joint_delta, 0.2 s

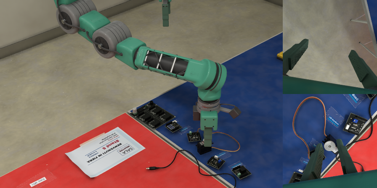R joints 35 20 41 35 140 118 104, 486 -575 786, 0 0 -100, 3 -100 0, 32. L joints -35 -40 93 63 71 -161 106, 330 6 933, 0 0 -100, 0 -100 0, 104. Torso joints 243. Base. Camera 450 -1700 1748, -12 81 -57, 99 10 -6

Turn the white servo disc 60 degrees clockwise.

R500500499500500499500484
